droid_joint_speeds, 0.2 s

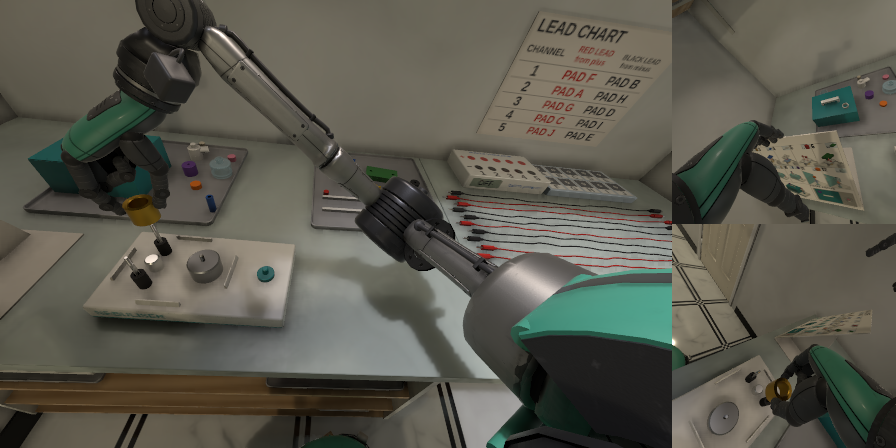R joints 78 15 -41 91 78 -95 -24, 510 31 980, 0 0 -100, 8 100 0, 16, tips 15 26 124, 15 68 125, 7 45 63, -10 43 56, -22 42 51. L joints 124 50 -69 80 78 -97 28, 590 288 1179, -1 1 -100, -100 -1 1, 96, tips 15 12 123, 21 -106 124, 4 -106 125, -13 -107 122, -28 -104 102. Torso joints 171. Base. Head -31 33. Camera 172 -44 1217, 58 -43 -69, -50 -86 11

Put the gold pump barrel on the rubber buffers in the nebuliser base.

[-0.28, -0.08, -0.17, -0.10, -0.07, 0.22, -0.38, 0.99, 0.000, 0.000, 0.000, 0.000, 0.000, 0.000, 0.000, 0.000, 0.000, 0.000, 0.000, 0.000, 0.000, 0.000, 0.000, 0.00, 0.00, 0.00, 0.00, 0.00, 0.00, 0.00, 0.00, 0.000, 0.000, 0.000, 0.000, 0.000, 0.000, 0.000, 0.000, 0.000, 0.000, 0.000, 0.000, 0.000, 0.000, 0.000, 0.000, 0.000, 0.000, 0.00, 0.00, 0.00]
